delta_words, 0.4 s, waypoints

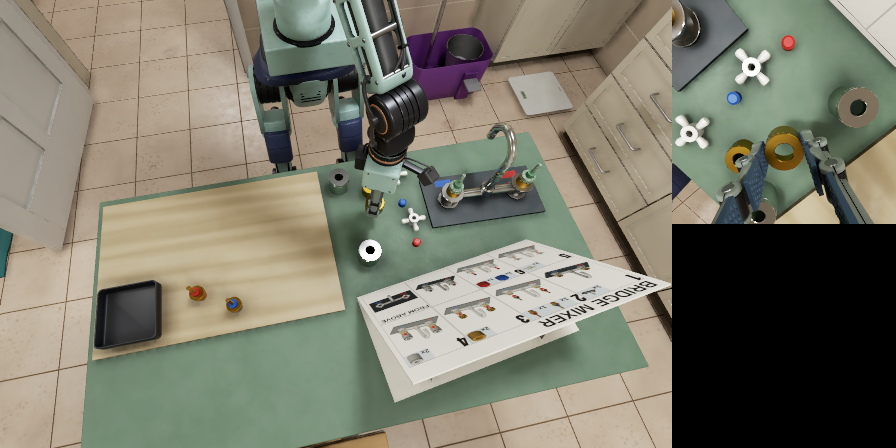R 90 667 343, 1 100 -1, -26 -1 -97, 38. Base. Camera 1639, 1 92 40, 100 -1 0

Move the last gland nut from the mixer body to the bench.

R left 41 down 46 away 3 cw 21 close 10 B500500500
